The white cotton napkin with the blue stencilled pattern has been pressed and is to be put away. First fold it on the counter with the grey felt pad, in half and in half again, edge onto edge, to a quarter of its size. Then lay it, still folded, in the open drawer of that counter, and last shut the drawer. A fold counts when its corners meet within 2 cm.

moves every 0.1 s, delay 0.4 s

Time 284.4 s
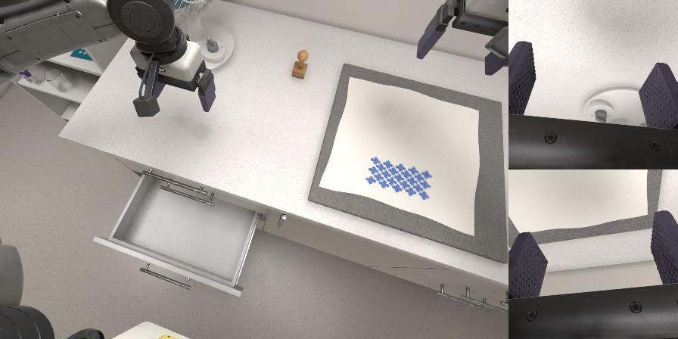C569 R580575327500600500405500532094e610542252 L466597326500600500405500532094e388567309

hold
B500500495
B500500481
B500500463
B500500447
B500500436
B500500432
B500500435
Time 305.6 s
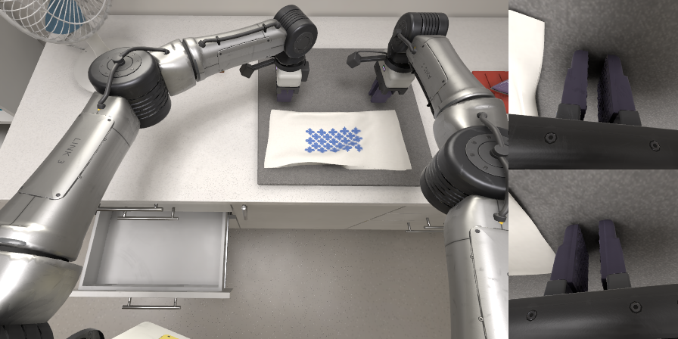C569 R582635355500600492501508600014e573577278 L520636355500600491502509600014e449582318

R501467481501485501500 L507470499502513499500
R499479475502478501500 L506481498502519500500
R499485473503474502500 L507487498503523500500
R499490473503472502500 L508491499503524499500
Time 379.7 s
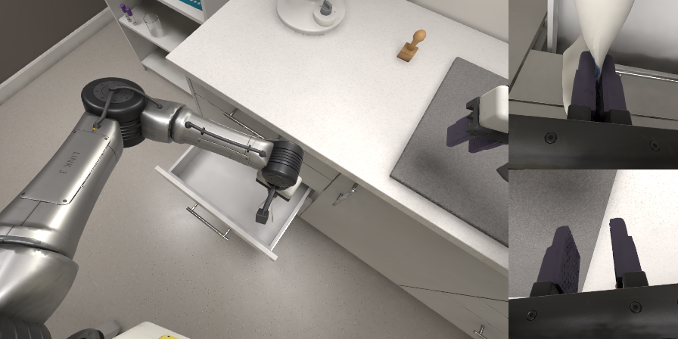C569 R593598302494599511404492526030e632557224 L514662297500600499418500558003e436597316

L497554504500501499500e505524487
L490544510499501497500e495518490
L483533516498501496500
L476524522497500495500
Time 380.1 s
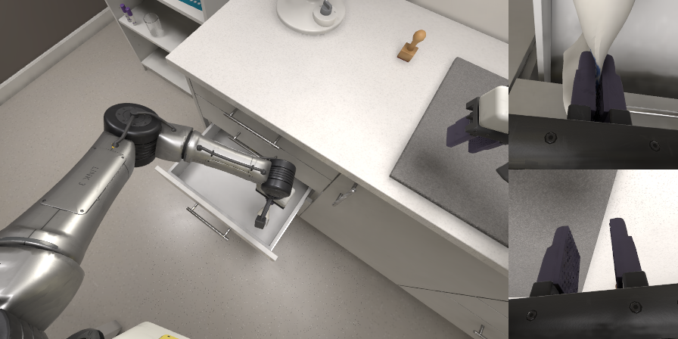C569 R593598302494599511404492526030e632557224 L514685297499600499419500558003e438609311

L474520523496500494500
L474517523495500493500
L474515523495500493500
L473514523495500493500
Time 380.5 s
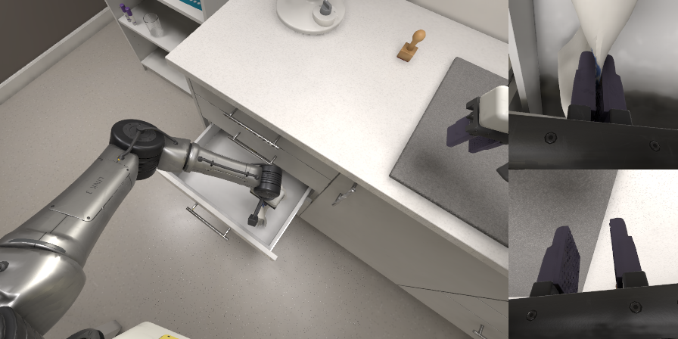C569 R593598302494599511404492526030e632557224 L509702302503600497420504560003e437616307

L473515522495500493500
L473516522495500492500
L473518520494500492500e485506493
L474519519495500493500e490508492
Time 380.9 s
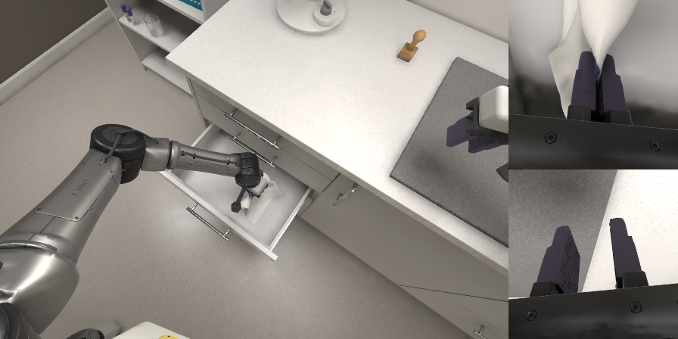C569 R593598302494599511404492526030e632557224 L498709311512599490421516559003e426618305

L476521518496500494500e495511490
L477522517497500495500
L478524516497500495500
L480523514497500496500
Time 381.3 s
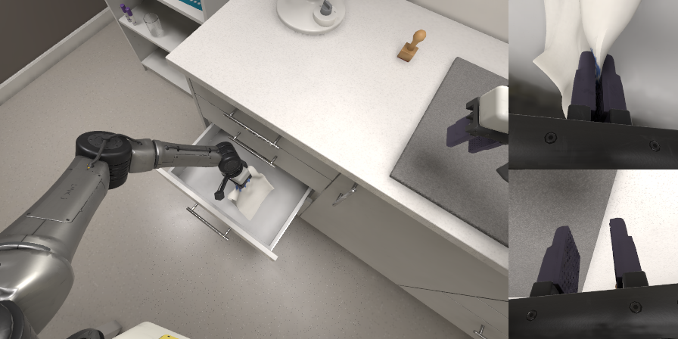C569 R593598302494599511404492526030e632557224 L487716320523596482423529557003e418620303

L483522512497500496500
L486520511498500497500
L489518508499500498500
L494511504499500499500
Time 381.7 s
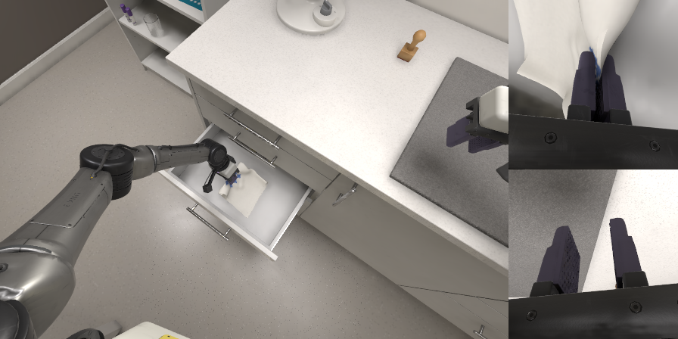C569 R593598302494599511404492526030e632557224 L477727328531592477426538555003e419628297

hold
hold
hold
hold
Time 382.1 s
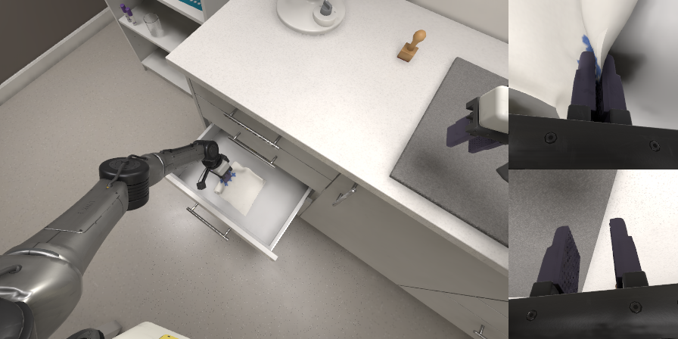C569 R593598302494599511404492526030e632557224 L472733331534591475427542554003e426633294

hold
hold
hold
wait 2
L500500500500500500523
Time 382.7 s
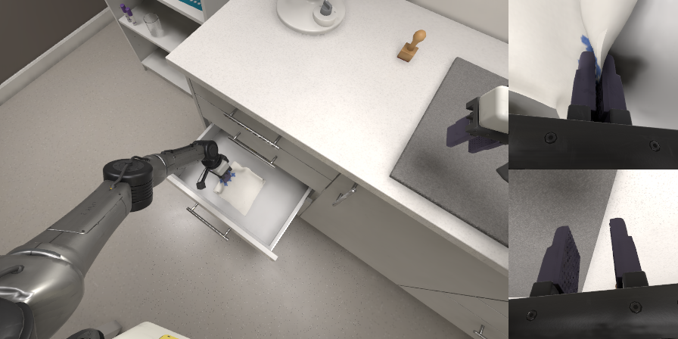C569 R593598302494599511404492526030e632557224 L472734331534591474427542553003e428633293

hold
hold
hold
hold
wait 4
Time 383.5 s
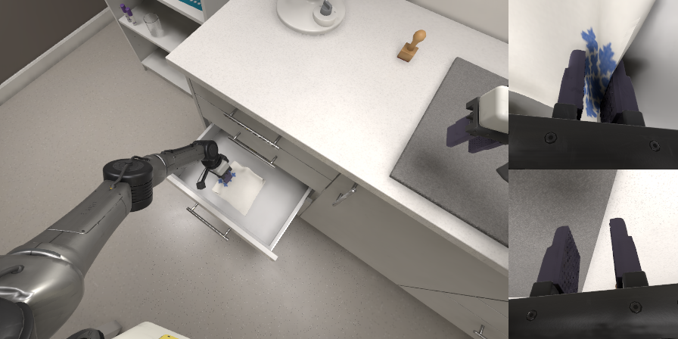C569 R593598302494599511404492526030e632557224 L472734331534591474427542553022e428633293

hold
L500499501
L497491503
L494481505501501500500
L494478504504506501500
L500480500507512502500
L508484494510518503500e486482512
L513488490512522503500e493483512
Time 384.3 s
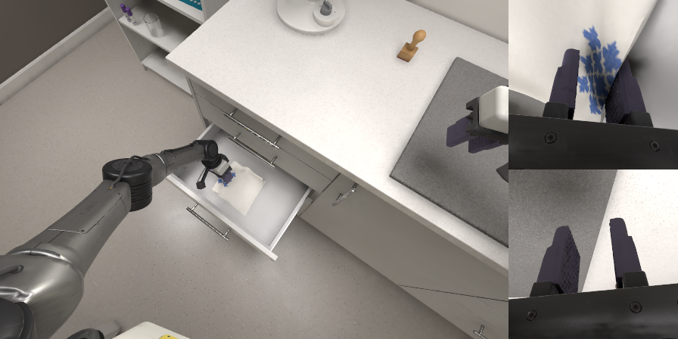C569 R593598302494599511404492526030e632557224 L472732331534591474427543553026e426633294

L515491488513524503500
L515494487513525502500
L518497483511525499500
L521501479508526497500
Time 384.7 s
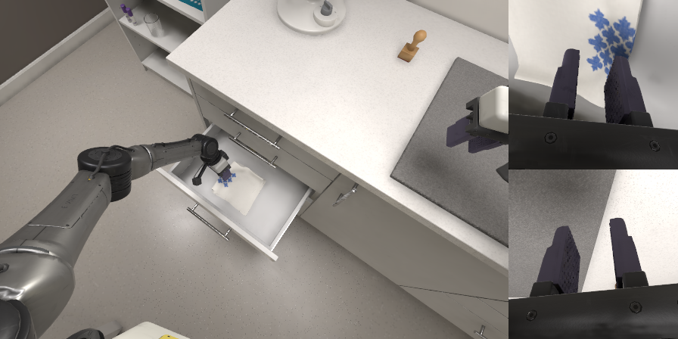C569 R593598302494599511404492526030e632557224 L472724331526594479438533571026e416624299

L523504476507527495500
L523505476507527495500
L522506476508526495500e510503500
L522507476508526494500e512503500
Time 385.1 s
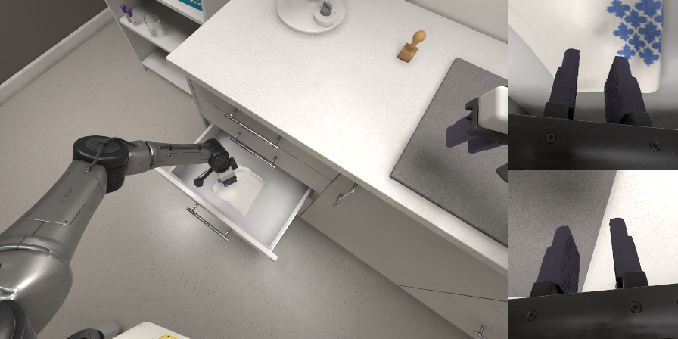C569 R593598302494599511404492526030e632557224 L478722326520597488463519591026e416622301

R500500500 L520509476506525494500
L518513476504523495500
L516517476503522495500
L515518478502519495500
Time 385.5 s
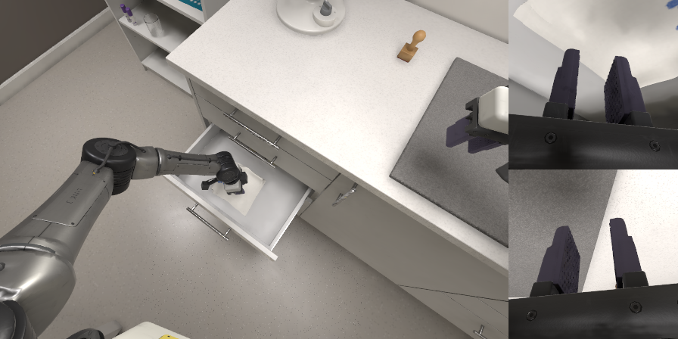C569 R593598302494599511404492526030e632557224 L488724315522597490505509599026e421624301

L509512486500512497500
hold
hold
hold
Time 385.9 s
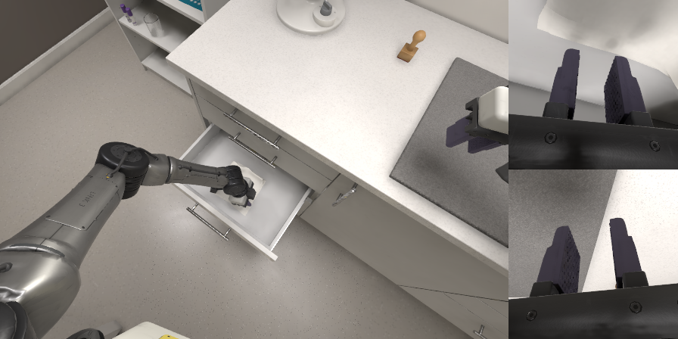C569 R593598302494599511404492526030e632557224 L495729306526596489535502594026e426627299

L499507501
L499514501
L499514501
L499509501
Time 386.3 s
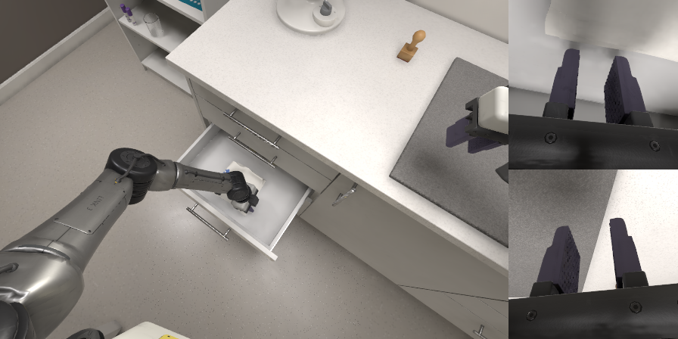C569 R592598302494599511404492526030e632557224 L497732303527595486545501590026e428629297

hold
L499504500
hold
hold
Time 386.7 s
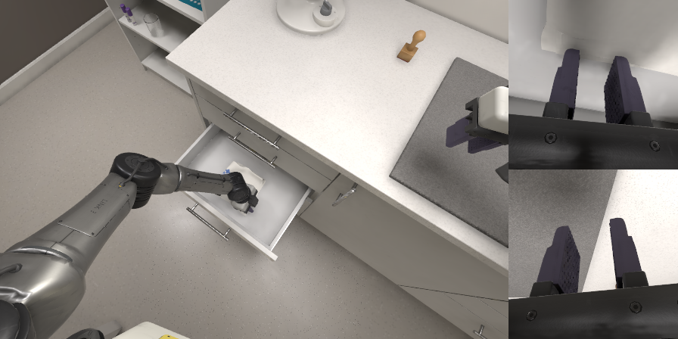C569 R593598302494599511404492526030e632557224 L497736303527595486545501590026e431632295

hold
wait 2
L499503499
L500502498
L501501496
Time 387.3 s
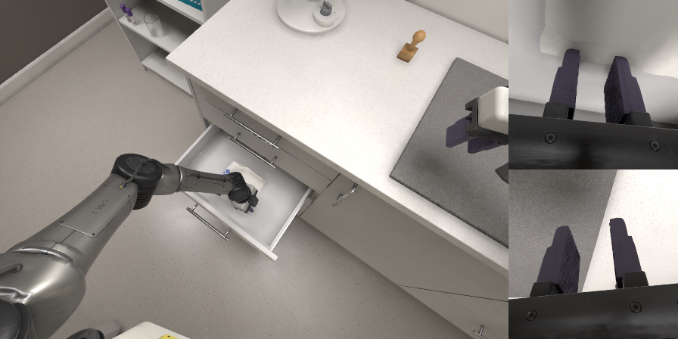C569 R593598302494599511404492526030e632557224 L497736303527595486544500590026e431632295

L502501493
L503502491
L503502491
hold
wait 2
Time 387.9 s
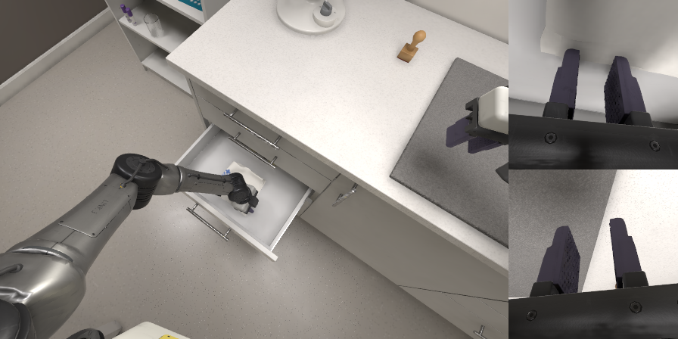C569 R593598302494599511404492526030e632557224 L497736302527595486544500590026e431632294

L504501503
L508501508
L510501512
L510501514
